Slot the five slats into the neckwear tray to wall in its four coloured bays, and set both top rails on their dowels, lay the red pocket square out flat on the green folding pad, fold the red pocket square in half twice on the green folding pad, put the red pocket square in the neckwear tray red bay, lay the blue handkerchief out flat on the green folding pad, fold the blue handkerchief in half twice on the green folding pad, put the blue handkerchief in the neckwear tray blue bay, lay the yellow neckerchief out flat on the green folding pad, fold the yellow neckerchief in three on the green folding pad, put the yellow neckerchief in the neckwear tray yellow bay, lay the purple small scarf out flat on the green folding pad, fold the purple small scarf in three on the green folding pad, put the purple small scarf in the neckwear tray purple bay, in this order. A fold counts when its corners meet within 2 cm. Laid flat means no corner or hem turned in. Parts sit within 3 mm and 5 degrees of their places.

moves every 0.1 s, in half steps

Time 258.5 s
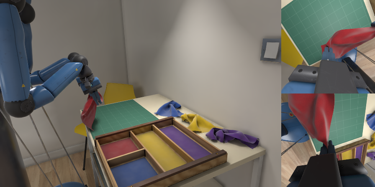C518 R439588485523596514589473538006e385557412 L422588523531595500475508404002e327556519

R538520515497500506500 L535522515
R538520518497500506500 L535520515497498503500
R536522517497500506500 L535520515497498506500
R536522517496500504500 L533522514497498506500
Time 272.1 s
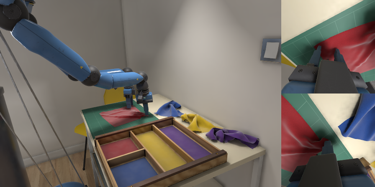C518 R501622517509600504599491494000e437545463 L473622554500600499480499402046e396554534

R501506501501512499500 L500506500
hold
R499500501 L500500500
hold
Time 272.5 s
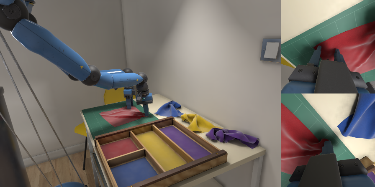C518 R501623518510599504599491488000e437544464 L473623554500600498480498402046e397553534

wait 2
R500500500 L500500500
R500502500 L500502500
R500504500 L500502500
L500502500
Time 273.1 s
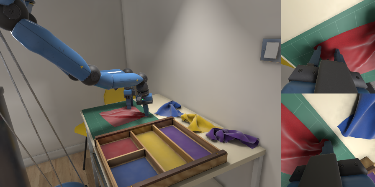C518 R501624518510599504599491489000e438544464 L473623554500600498480498402046e397553534

R500502500 L500504500
R500504500 L499504499
L499502501
R503504500 L497502506
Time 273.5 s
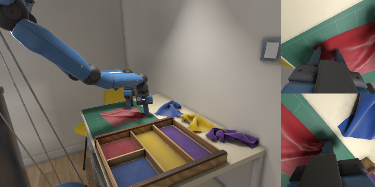C518 R501624518510599504599491488000e438544464 L473624554500600498480498402046e397553534

R506504503 L496504510
R509504502 L495504509
R509504502 L495506509
R507504504 L495506512
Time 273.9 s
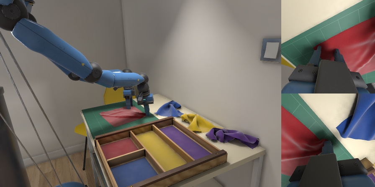C518 R502624518510599504599491489000e440541466 L472624556500600498480498402045e396553535

R507504504 L493504510
R509504502 L493504510
R509504502 L493504510
R507504504 L493504510
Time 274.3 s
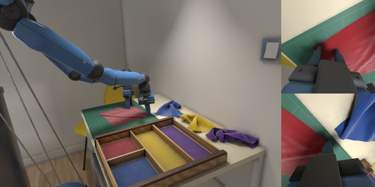C518 R504624519510599504599491489000e442538467 L471624558500600498480498402045e396554536

R506502503 L496506507
hold
R503504500 L496504502
hold
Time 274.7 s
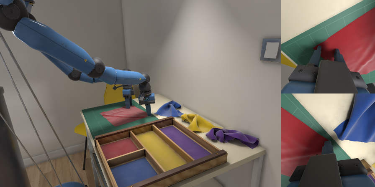C518 R504624520510599504599491489000e443537468 L471624559500600498480498402045e395554536

hold
L499504501
hold
R501498499 L499498501501500501500
R500488500499498501500 L499488501501502501500
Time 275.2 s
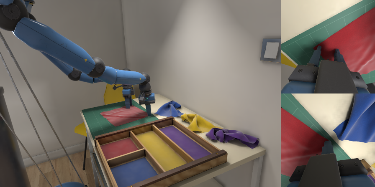C518 R505624520510599504599491489000e443537468 L470624559500600498480498402046e395554536

R496478499499494501500 L496476499503508500500
R488472495499490501500 L490470496503514500500
R480472490497484503540 L484472491501518501494
R473476489497478503500 L480478487500524500500
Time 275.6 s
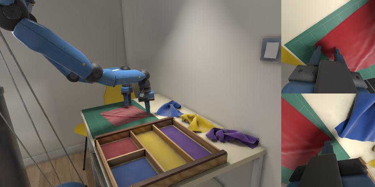C518 R503619519508600504600492494000e440542465 L469619559500600500473500404046e393556534

R465482487497476503500 L475486486500530500500
R461486486497474503500 L475488486500530500500
R461488486497474503500 L475488486500530500500
R462490485497474503500 L475488486500530500500
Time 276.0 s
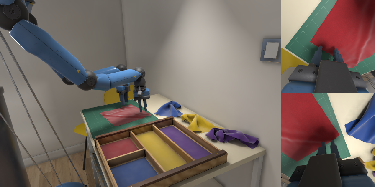C518 R494615516505600503599495516026e433550460 L463616555500600500450500413040e387560532

R461488483497474503500 L474486487500530500500
R460488485497472503500 L472488486501532501500
R461488486497472503500 L472488486501532501500
R461486486497474503500 L474488487500530500500
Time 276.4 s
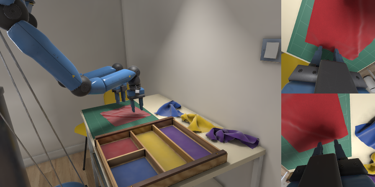C518 R486612512503600502593497536040e426555456 L457613552500600501431501428040e381563530

R464488486497476503500 L477490487499528501500
R468490487497478503500 L481490488499524501500
R475492488497484503500 L484492491500518500500
R481494491497488503500 L487494494500514500500
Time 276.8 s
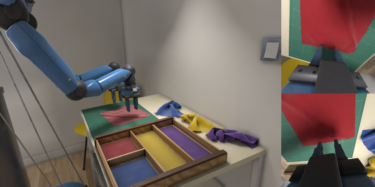C518 R479610509501600500586499551040e422558453 L453611550500600501419500442040e377564528

R490496496499492501500 L491496495500510500500
R496500499
hold
hold
hold
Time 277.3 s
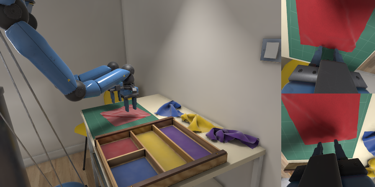C518 R477610509500600500584500554040e421559453 L452610549500600501416500446040e376565528

hold
hold
hold
hold
hold
hold
L500500500
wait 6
R500508500 L500508500
R500518500 L500516500
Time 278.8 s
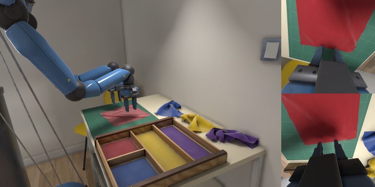C518 R478610509500600500584500554040e421559453 L452611549500600501416500446040e376565528

R500528500500498500500 L500528500
R501536501 L500536500499498501500
R500540500 L500538500
R503538500 L501536501
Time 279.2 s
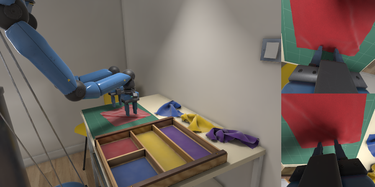C518 R478618509500600500584500555040e421559453 L452618549499600500417499445040e376565528

R503528500501498499500 L500528500
R500516500 L499518499
R497508500
hold
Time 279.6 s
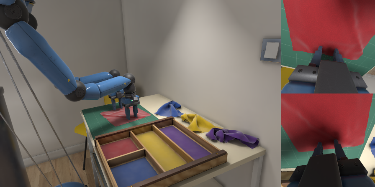C518 R478623509500600500583499555040e421559453 L452623549499600500417499445040e375565528

R500500500
hold
L500500500
R500502500 L500502500
R500504500 L500504500
